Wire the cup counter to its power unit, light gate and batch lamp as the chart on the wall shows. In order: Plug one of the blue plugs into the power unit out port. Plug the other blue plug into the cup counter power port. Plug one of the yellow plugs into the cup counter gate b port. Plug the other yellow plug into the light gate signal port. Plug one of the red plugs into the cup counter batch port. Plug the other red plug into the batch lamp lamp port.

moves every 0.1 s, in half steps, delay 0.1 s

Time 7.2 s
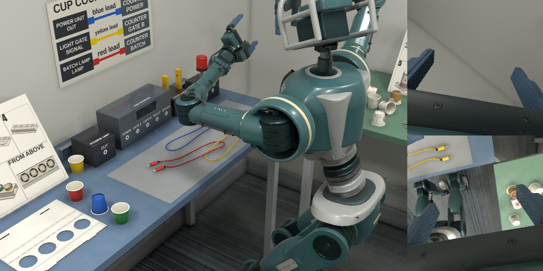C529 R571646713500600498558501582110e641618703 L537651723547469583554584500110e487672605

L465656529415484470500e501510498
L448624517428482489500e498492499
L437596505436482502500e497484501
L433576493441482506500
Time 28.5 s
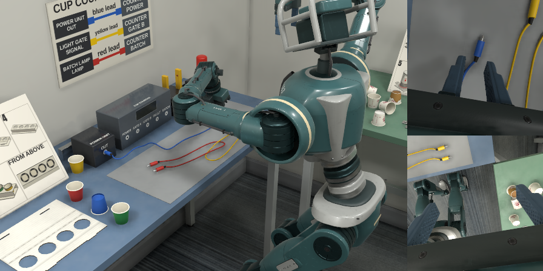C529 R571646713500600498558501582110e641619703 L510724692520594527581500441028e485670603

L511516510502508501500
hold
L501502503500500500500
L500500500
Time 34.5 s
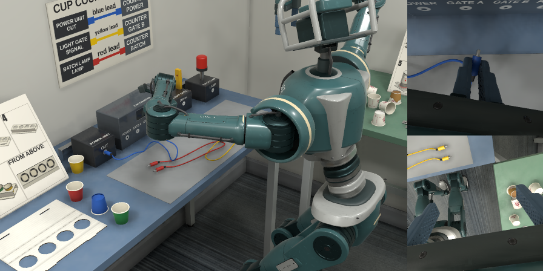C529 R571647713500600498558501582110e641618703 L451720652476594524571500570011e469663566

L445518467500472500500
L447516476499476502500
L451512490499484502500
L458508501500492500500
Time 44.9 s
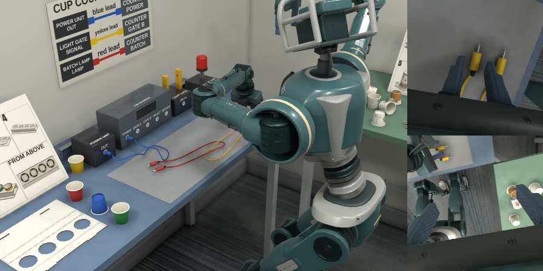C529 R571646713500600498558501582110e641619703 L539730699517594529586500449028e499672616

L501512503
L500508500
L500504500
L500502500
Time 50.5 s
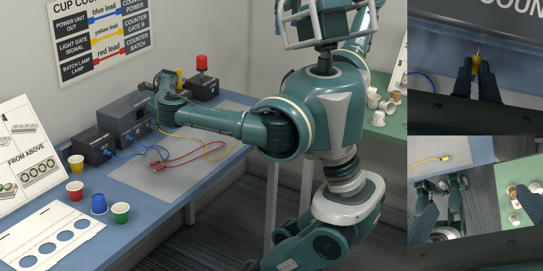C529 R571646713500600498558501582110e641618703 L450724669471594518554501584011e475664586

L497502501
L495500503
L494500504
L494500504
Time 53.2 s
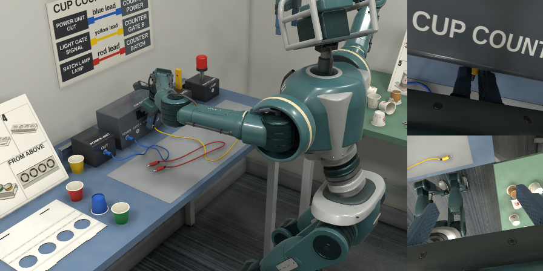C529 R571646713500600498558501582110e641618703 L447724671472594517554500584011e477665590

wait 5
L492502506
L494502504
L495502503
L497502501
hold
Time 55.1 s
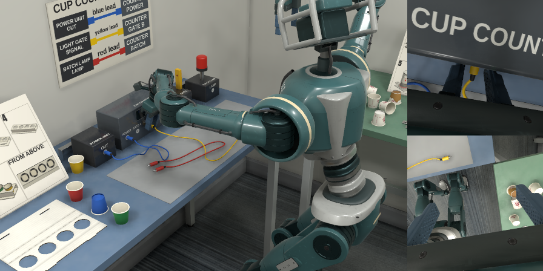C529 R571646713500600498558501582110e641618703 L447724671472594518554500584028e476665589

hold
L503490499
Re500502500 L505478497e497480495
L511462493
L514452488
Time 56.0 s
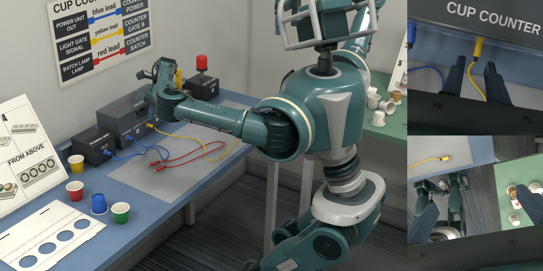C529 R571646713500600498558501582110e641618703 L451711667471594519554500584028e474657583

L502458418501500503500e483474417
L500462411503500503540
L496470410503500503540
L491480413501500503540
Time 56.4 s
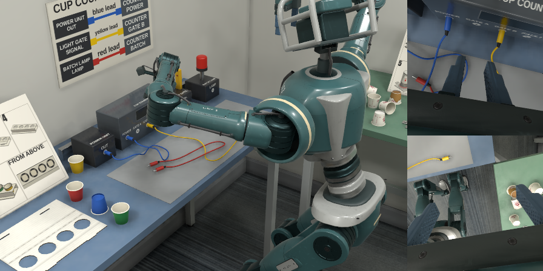C529 R571646713500600498558501582110e641619703 L452701650467592521554500584032e470652565

L486492420501498503539
L486496426501496503500e503500425
L486498426499496502500
L486500426499496502500
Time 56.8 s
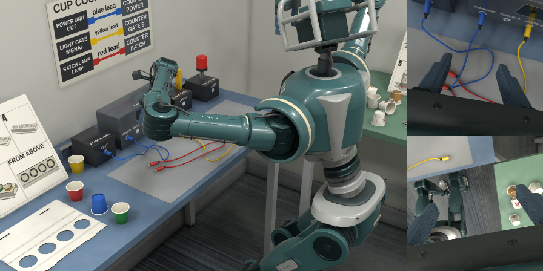C529 R571646713500600498558501582110e641618703 L449698633465591523553499585068e470652547

L484502425501496503500
L483500425
L483500423501498503500
L484498421501496503500
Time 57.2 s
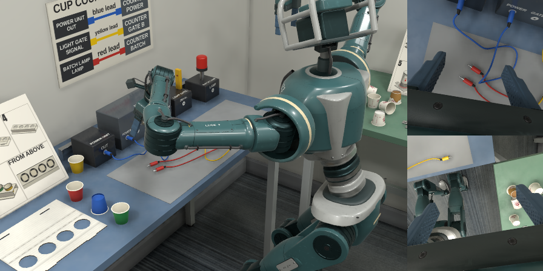C529 R571646713500600498558501582110e641618703 L446698616463590522551500586080e473654531

L482500420499496502500
L479502422499496502500
L478504421501496503500
L476504420501496503500
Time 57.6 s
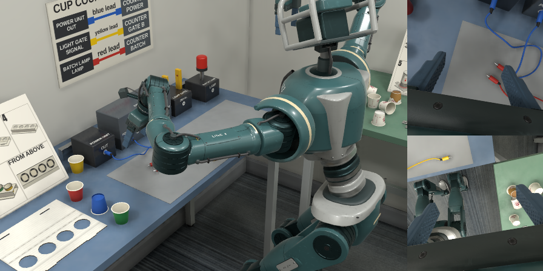C529 R571646713500600498558501582110e641618703 L442698599460589522549500587080e479658515

L476504419501496503500
L478504419
L476502419501496503500
L474498418501496503500
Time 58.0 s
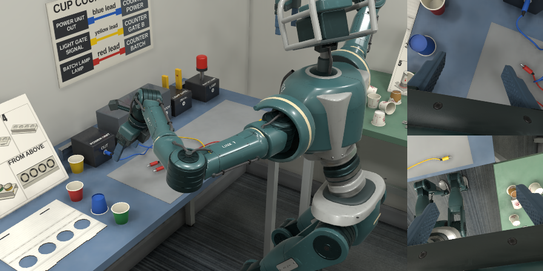C529 R571646713500600498558501582110e641618703 L437699581458588522547500589080e489661502

L475496416501496503500
L475496416501496503500
L476498414501496503500e542518468
L476500414501496503500
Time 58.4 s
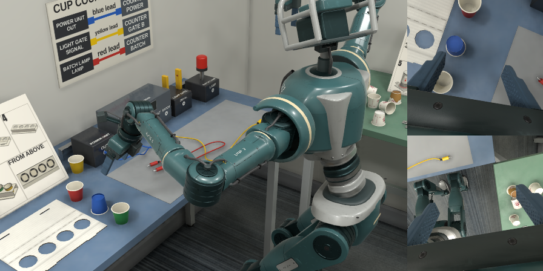C529 R571646713500600498558501582110e641618703 L431698563456587522544499590080e499664493

L479498428
L482498446499498502500
L487500464499498502500
L490500478
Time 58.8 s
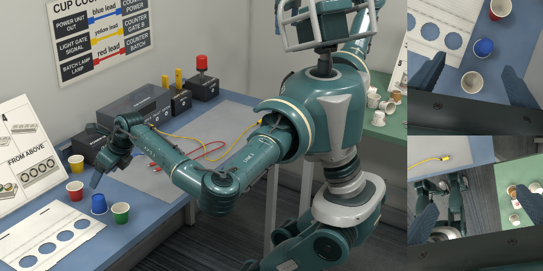C529 R571646713500600498558501582110e641619703 L427698548454586522542499591080e506666488

L495500490
L499500497
hold
hold
R498502499500504500460
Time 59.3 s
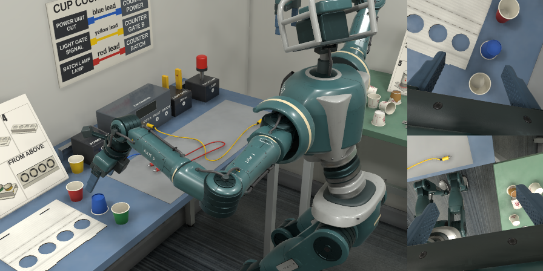C529 R571646713500600498558501582110e641619703 L425698544454586522542500591080e507666487

R498504499502508501460
R497506497502516501460
R496506494502522501460
R494510492502526501460
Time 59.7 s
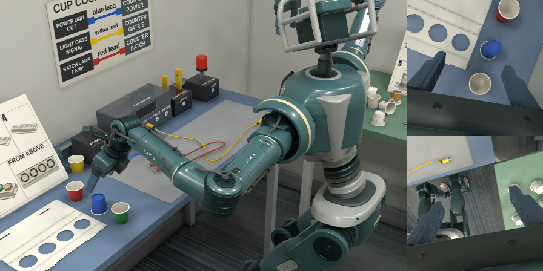C529 R570647713500600499563501578088e641619703 L425698544454586522542500591080e507666487

R492512491504532501460
R492512491504534501460
R494512492504534501467
R494512492504534501500
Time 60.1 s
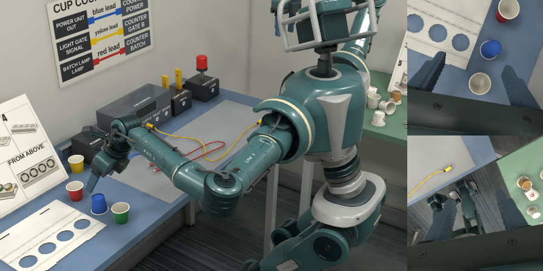C529 R569649712499600501577500564056e641617701 L425698544454586522542500591080e507666487

R492512491504532501500
R492512491504532501500
R492512491504534501500
R492512491502534501500
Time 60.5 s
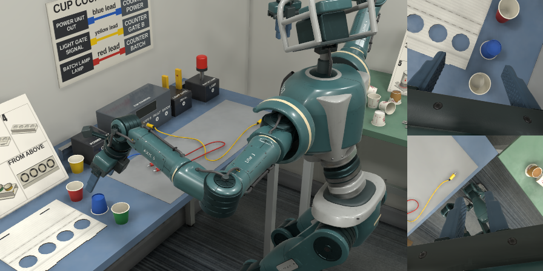C529 R567652710499600505592499539028e641614699 L425698544454586522542500591080e507666487

R492512491502532501500
R492514493504532499500
R492512493504534499500
R492512491504534501500
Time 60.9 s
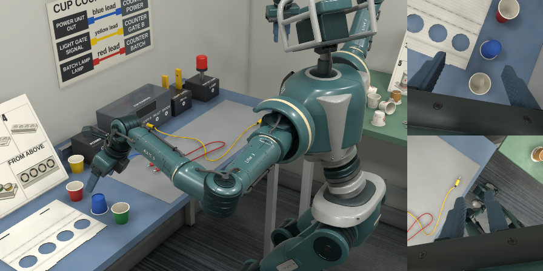C529 R566655708501600508599498515028e639611696 L425698544454586522542500591080e507666487

R494512492504534501500e494492494
R492512491504532501500e492500506
R490512491504532501500e490504511
R492512491504534501500e491504510
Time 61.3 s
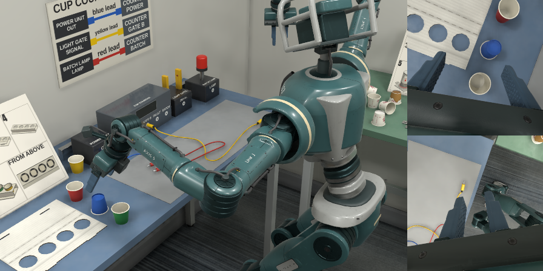C529 R564658707503599510599498489028e637609695 L425698544454586522542500591080e507666487

R494512492504534501500
R494512492504534501500e489498503
R494512492504532501500e489502509
R494510494502526501500
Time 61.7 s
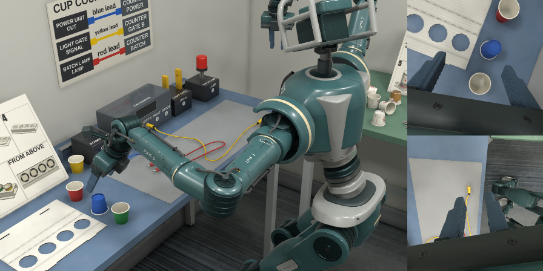C529 R563660705505599512593500463028e635609696 L425698544454586522542500591080e507667487

R496508494502522501500e492502506
R497506495502516501500e494508513
R499504497502508501500
R498500499500504500500
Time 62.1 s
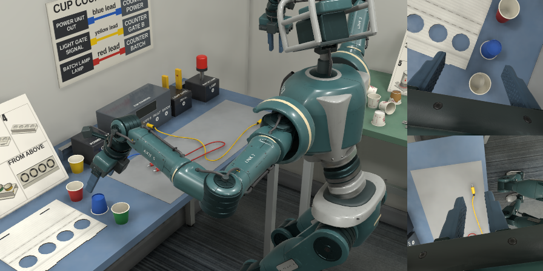C529 R562662704507599513586501448028e633609698 L425698544454586522542500591080e507666487

hold
R500500500
hold
hold
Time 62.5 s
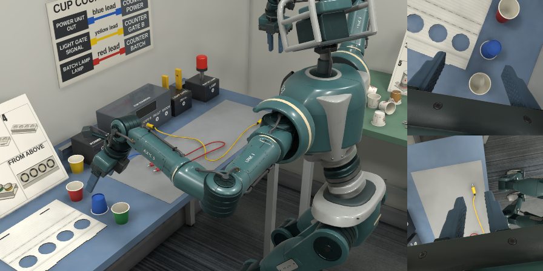C529 R562662703507599513585501447028e633609698 L425698544454586522542500591080e507666487

R500500500499500502500
R497502497496504505500
R494504492493508508500
R492504487489514513500
R489504484486518518500e521510501
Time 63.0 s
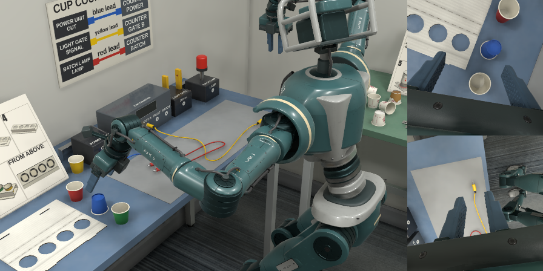C529 R562663703504599510583503444028e634610698 L425698544454586522542500591080e507666487

R486504479480524523500e525510495
R479502474475528525500e528512497
R474498470469534530500e532516500
R470492469464540532500e535520501
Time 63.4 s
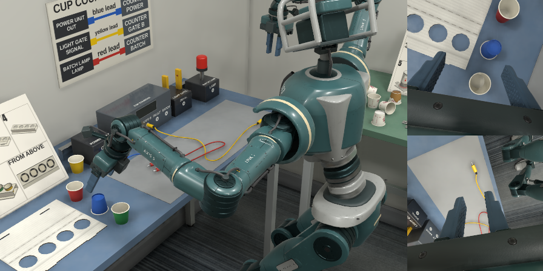C529 R558664698488599496571506430028e639613698 L425698544454586522542500591080e507667487

R464482467457544534500e538524500
R461472466451548534500e540530500
R457462469444552536500e541534503
R455448477433556537500e543538504
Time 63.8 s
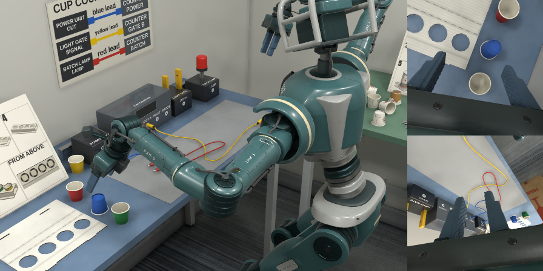C529 R552661692463590478548498412028e647618698 L425698544454586522542500591080e507667487

R456436486426556534500
R459426497417556534500e538548506
R463420509410556531500
R470416526402556529500
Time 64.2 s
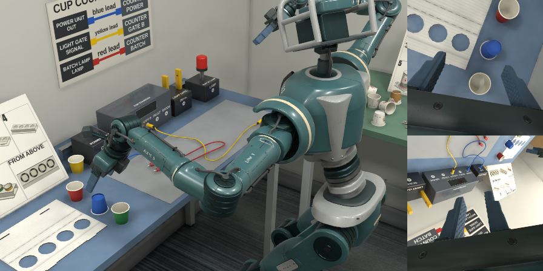C529 R541647687425553461511451414028e656627699 L425698544454586522542500591080e507666487

R477418543393552526500
R484428560385548523500
R488444574377544521500
R494466582372538517500
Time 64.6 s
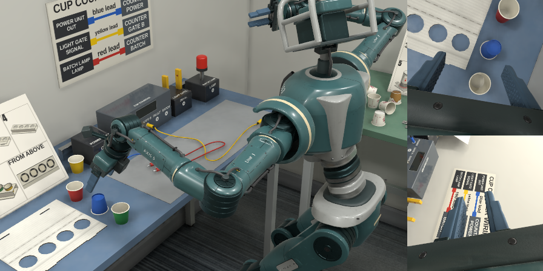C529 R536630695404506472501403475028e662638701 L425698544454586522542500591080e507666487

R494492589367532513500
R492522590360528509500
R484556581356524503500
R473588563353518498500
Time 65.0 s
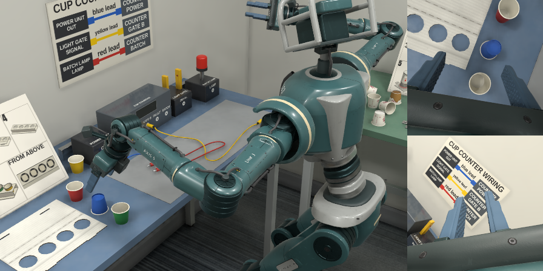C529 R534627713401484505516427567028e662652706 L425698544454586522542500591080e507666487

R462610538357514493500
R455624510363514487500
R451630482372514481500
R453630457382514474500
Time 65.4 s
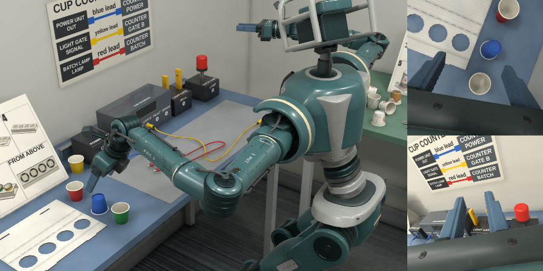C529 R526649723403507524526524594028e652664715 L425698544454586522542500591080e507666487

R459626438393514467500e421530535
R472620425408516459500e427484529
R486610420423522454500e431462524 Le498500499
R503604421433526448500e429468519 Le498500499
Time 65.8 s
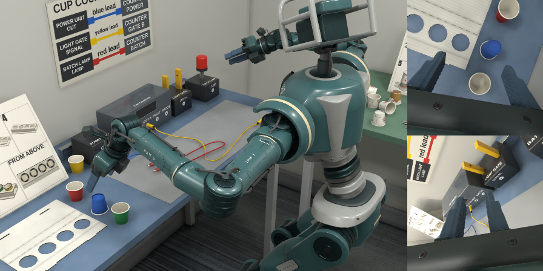C529 R517676711412547513547576546028e636669722 L425698544454586522542500591080e507667487

R520596427446528446500e430474515 Le498500499
R534584435459530445500e434470510 Le498500499
R543570447472532444500e437464507
R551558460481532448500e443462500
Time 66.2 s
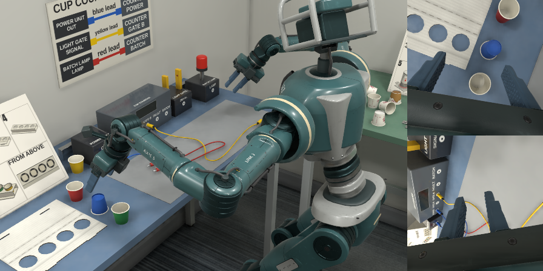C529 R521698695440580502580560501028e620663726 L425698544454586521542500591080e507667487

R556546472491534451500e450462498
R556534483498532455500e453462495
R556524491505530460500e460462493
R553516499507530465500e465464491
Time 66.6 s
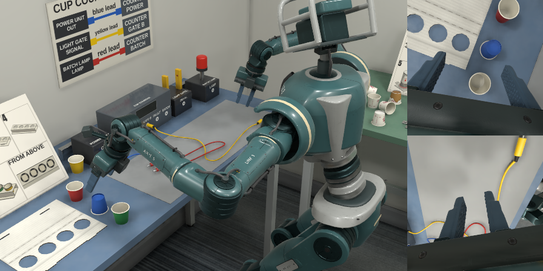C529 R533709688474596506593526475028e609654725 L425698544454586522542500591080e507667488

R547510503510526470500
R542504506511522474500e475472492
R534500505511518478500
R525498506509516484500e484478492
